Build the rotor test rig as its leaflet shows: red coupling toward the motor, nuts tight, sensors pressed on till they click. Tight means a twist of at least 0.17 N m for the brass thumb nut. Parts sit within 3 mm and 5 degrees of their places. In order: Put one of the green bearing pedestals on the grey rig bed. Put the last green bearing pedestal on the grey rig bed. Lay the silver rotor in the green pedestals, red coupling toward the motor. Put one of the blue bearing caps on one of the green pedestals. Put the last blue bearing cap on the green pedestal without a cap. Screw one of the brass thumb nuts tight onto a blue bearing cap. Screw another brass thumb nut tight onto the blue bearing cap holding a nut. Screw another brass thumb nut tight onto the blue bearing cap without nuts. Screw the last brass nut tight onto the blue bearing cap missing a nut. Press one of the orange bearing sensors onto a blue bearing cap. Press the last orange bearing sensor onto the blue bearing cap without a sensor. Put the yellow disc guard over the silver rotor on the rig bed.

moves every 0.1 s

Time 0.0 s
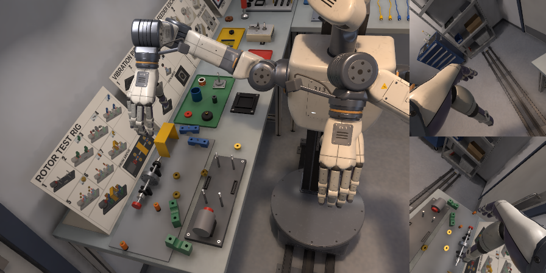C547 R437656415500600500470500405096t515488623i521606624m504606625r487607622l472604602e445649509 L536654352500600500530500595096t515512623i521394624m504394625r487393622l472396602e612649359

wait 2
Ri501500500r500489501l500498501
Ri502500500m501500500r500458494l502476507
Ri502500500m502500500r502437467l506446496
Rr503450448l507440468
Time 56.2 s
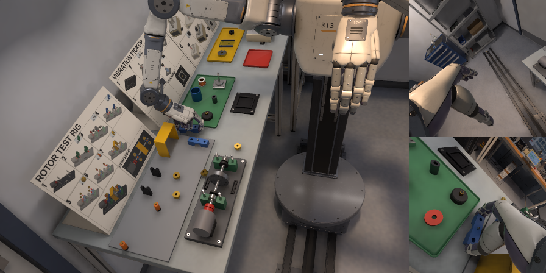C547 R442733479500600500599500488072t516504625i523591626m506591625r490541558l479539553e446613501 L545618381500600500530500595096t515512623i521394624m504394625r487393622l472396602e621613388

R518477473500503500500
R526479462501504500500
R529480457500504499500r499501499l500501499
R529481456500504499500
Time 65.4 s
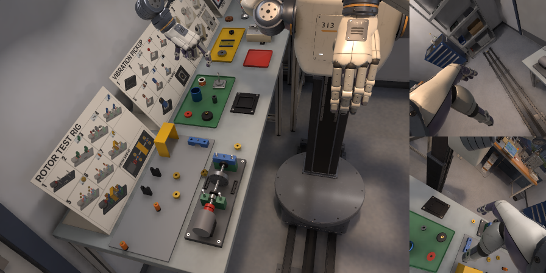C547 R459662489497600502594503465096t515488623i524604625m506607625r490540566l479539559e479600559 L545618380500600500530500595096t515512623i521394624m504394625r487393622l472396602e621613388

R506492500496497496500e502502503
R502496500498499498500
hold
hold
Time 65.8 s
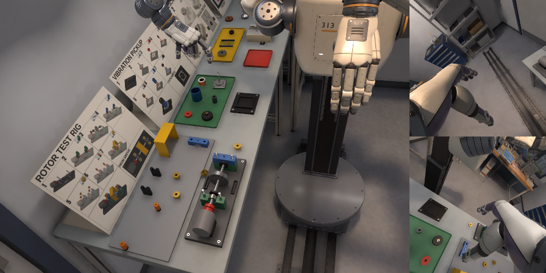C547 R460660489500600500594500466096t515488623i524604625m506607625r490540566l479539559e479601560 L545618380500600500530500595096t515512623i521394624m504394625r487393622l472396602e621613388

hold
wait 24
Rt500504502i500497501m500496500
Rt500508502i500498500m500498500
Rt500504501m500498500e497507502
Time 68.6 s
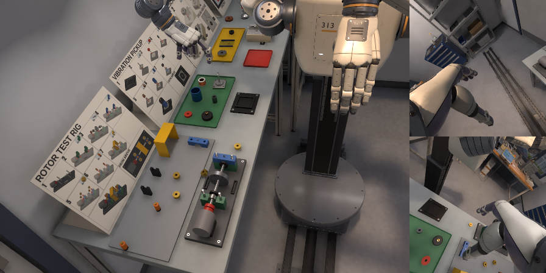C547 R460660489500600500594500466094t515493624i523600626m506604625r490540566l479539559e479601560 L545618380500600500530500595096t515512623i521394624m504394625r487393622l472396602e621613388

Rt500505501m500499500e496511504
R500499500t500498500i500502499m500497500e495512503
R500493499e495512503
R500487497e493514502
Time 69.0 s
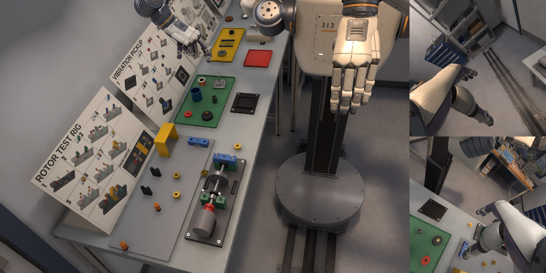C547 R460659488500600500594500466092t515492624i523597627m506601625r490540566l479539559e478605561 L545618381500600500530500595096t515512623i521394624m504394625r487393622l472396602e621613388

R498501492e488514498
R495526486e482513491
R494545482e479512487
R493552480e478511484
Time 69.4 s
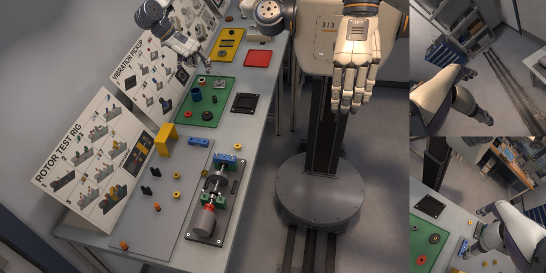C547 R459669483500600500594500466092t515492624i523597627m506601625r490540566l479539559e471611559 L545618381500600500530500595096t515512623i521394624m504394625r487393622l472396602e622613387

R493552480500500500500
R494551480
R495550480
R494551481
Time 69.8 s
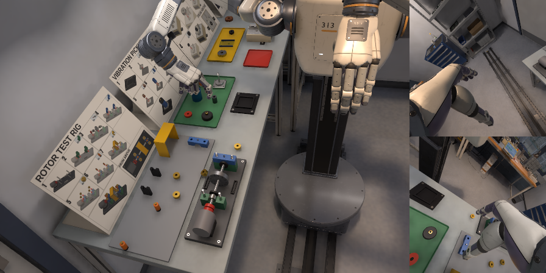C547 R456690475501600500594500466092t515492624i523597627m506601625r490540566l479539559e462617551 L545618381500600500530500595096t515512623i521394624m504394625r487393622l472396602e621613388

R493551480
R494551480
R494551480
R494550480
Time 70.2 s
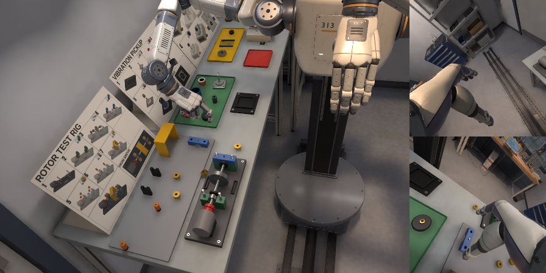C547 R453711467501600500594500466092t515492624i523597627m506601625r490540566l479539559e452626541 L545618380500600500530500595096t515512623i521394624m504394625r487393622l472396602e621613388

R495546482
R495540485
R496530489
R498519493
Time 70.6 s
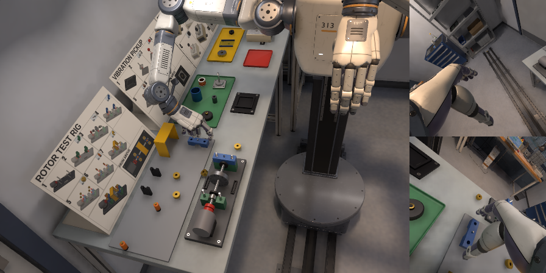C547 R452726461501600500594500466092t515492624i523597627m506601625r490540566l479539559e447635532 L545619380500600500530500595096t515512623i521394624m504394625r487393622l472396602e621613388

R499510496
hold
hold
R500499500501500500500
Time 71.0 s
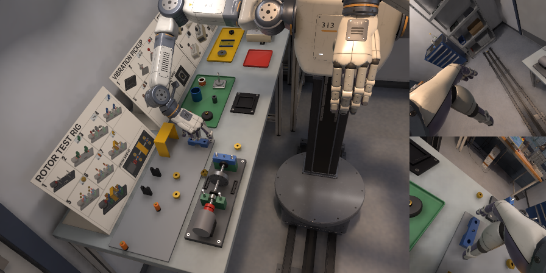C547 R452728460500600500594500466092t515492624i523597627m506601625r490540566l479539559e446636530 L545618381500600500530500595096t515512623i521394624m504394625r487393622l472396602e621613388

hold
hold
R500508499
R499515498499500500500
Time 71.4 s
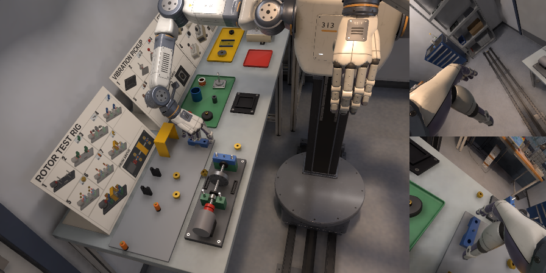C547 R452729460500600501594500466092t515492624i523597627m506601625r490540566l479539559e446637530 L545618381500600500530500595096t515512623i521394624m504394625r487393622l472396602e621613387

R499516499
R499511500
R500506500
hold
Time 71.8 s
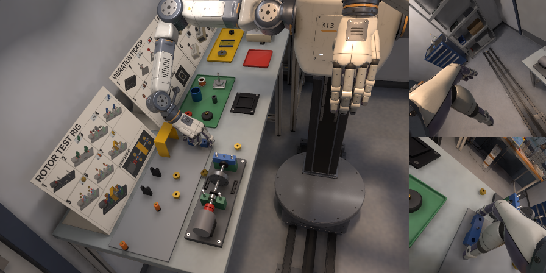C547 R451733460500600500594500466092t515492624i523597627m506601625r490540566l479539559e445639528 L545618380500600500530500595096t515512623i521394624m504394625r487393622l472396602e621613388

hold
R500500500
hold
Rt500505500i501502498m500495500
Ri501502499
Rt500504500i500504499m500495500
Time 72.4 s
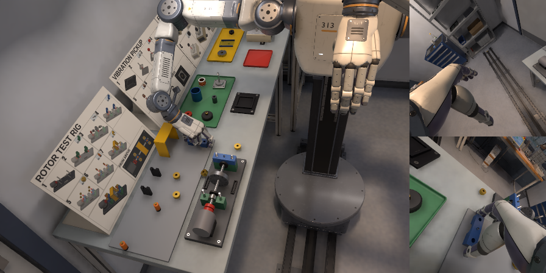C547 R451733460500600500594500466085t515497625i524596627m506597625r490540566l479539559e445639528 L545618380500600500530500595096t515512623i521394624m504394625r487393622l472396602e621613388

Rt500504500i500508498m500495500
Rt500505500m500495500
Rm500495500
Rt500504500m500495500
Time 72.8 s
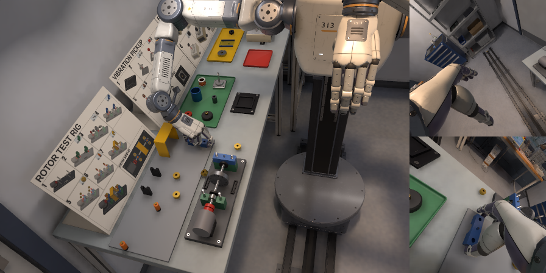C547 R451733460500600500594500466082t516501624i524603625m506592625r490540566l479539559e445639528 L545618380500600500530500595096t515512623i521394624m504394625r487393622l472396602e621613388

Rt500505501i500498501m500497500
Rt500519500i500491502m500491499r500501498l500500498
Rt501532497i499485503m500485498r500500497
Rt501535496i499485503m500482498r500500497l501500497
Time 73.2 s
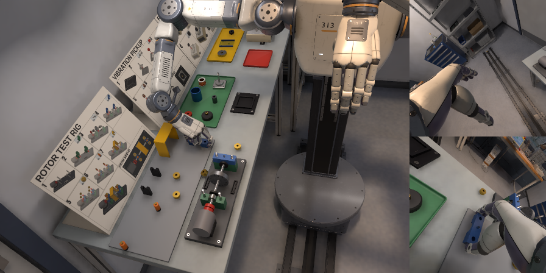C547 R451733460500600500594500466073t516506625i523595627m506593625r490540564l479539558e445639528 L545618380500600500530500595096t515512623i521394624m504394625r487393622l472396602e621613388

Rt501533495i499487502m500477497r500500497
Rt500533495m500476496r500500497l501500498
R500499500r500500497l500500498
R500494500t500534495i500488501m500477497r500500497l500500498
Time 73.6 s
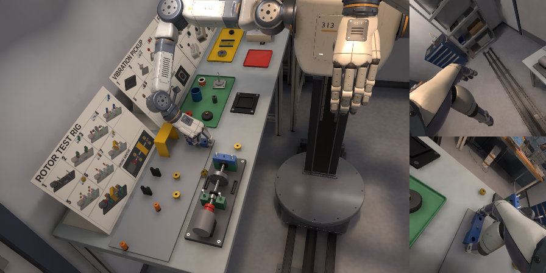C547 R451733460500600500594500466073t516505625i523594628m506592625r490540560l479539555e445639528 L545618380500600500530500595096t515512623i521394624m504394625r487393622l472396602e621613388

R500483500
R500473499t501535495m500478497r500501497l500501498
R501465500
R501463497
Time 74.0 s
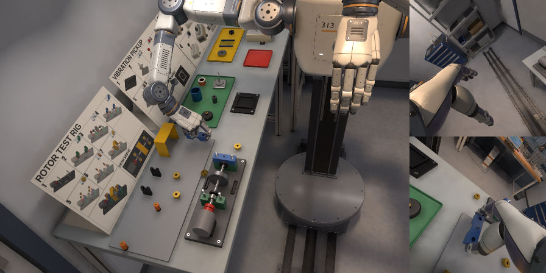C547 R451722460500600500594500466072t516505625i524593627m506592625r490541557l479540553e447635531 L545618380500600500530500595096t515512623i521394624m504394625r487393622l472396602e621613388

R502462493i499490501r499501499l500501499
R504467480
R507476466500499500500
R510488453r500501499l500501499
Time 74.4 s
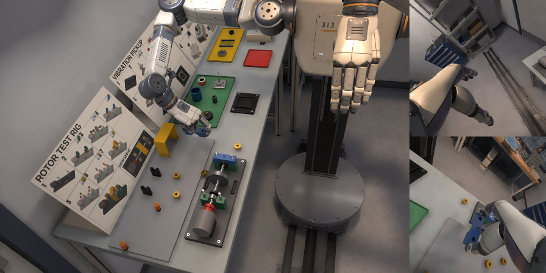C547 R453710450500600500594500467072t516505625i523593627m506592625r490541557l478541552e447635531 L545618381500600500530500595096t515512623i521394624m504394625r487393622l472396602e621613388

R511496446
R512500443500499500500
R512500444
R513500444500499500500
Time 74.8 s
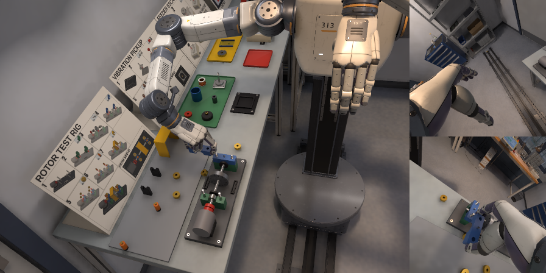C547 R458710428500600500595500468072t516505625i523593627m506592625r490542556l478542551e442649514 L545618380500600500530500595096t515512623i521394624m504394625r487393622l472396602e621613388

R512500445
R513500443
R512500444e506516446
R511500447500499500500
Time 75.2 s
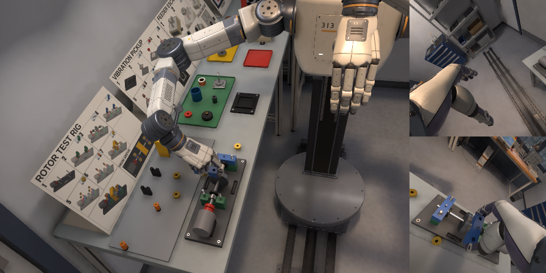C547 R463710405500600501595500468072t516505625i523593627m506592625r490542556l478542551e443659492 L545619380500600500530500595096t515512623i521394624m504394625r487393622l472396602e621613388

R510500454
R509500463
R506500475499500501500
R503500486
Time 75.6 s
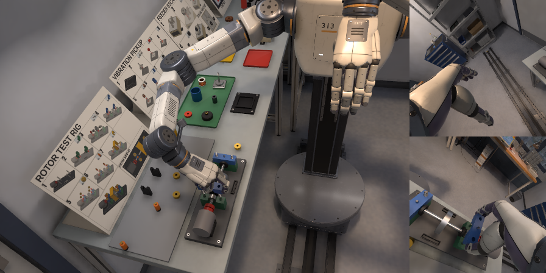C547 R466710392500600501595500469072t516505625i523593627m506592625r490542556l478542551e447662476 L545618380500600500530500595096t515512623i521394624m504394625r487393622l472396602e621614388

hold
hold
hold
R500500500
hold
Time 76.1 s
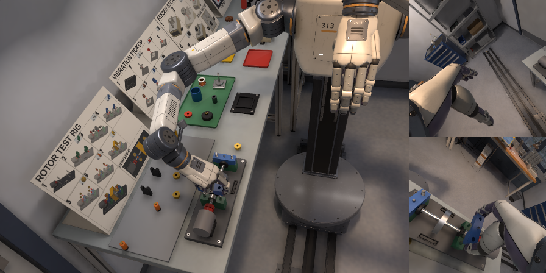C547 R466710391500600500595500469072t516505625i523593627m506592625r490542556l478542551e448662475 L545618381500600500530500595096t515512623i521394624m504394625r487393622l472396602e621614388

R499502500500499500500
R497504501
R498506501500499500500
R499506500
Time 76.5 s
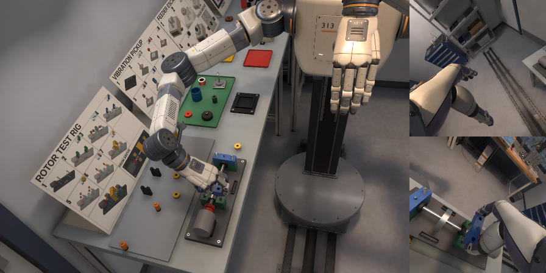C547 R465712391500600500596500470072t516505625i523593627m506592625r490542556l478542551e448662475 L545618380500600500530500595096t515512623i521394624m504394625r487393622l472396602e621614388

R500506500
R500505500
R500505500
R500506500
